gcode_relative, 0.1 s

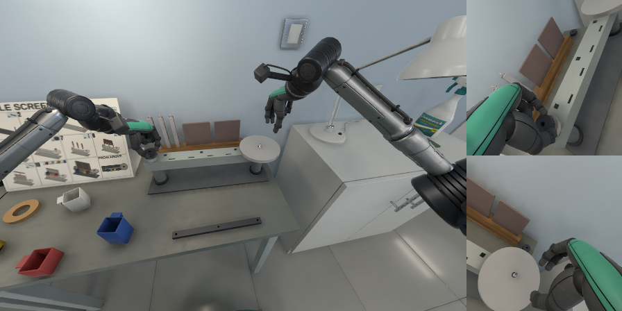R 594 -205 242, 0 0 -100, 100 -2 0, 42, tips 15 18 124, 24 76 125, 6 76 125, -10 40 66, -21 39 60. L 597 192 158, 0 0 -100, -82 57 0, 13, tips 18 -29 124, 15 -69 124, 7 -45 63, -10 -43 56, -22 -42 51. Base. Head -8 30. Camera 178 -13 493, 74 -12 -66, -14 -99 3

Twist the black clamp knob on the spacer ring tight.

T2 G91 G1 X-1.1 Y-1.1 Z0.0 A0.0 B0.0 C-3.3 S0.6
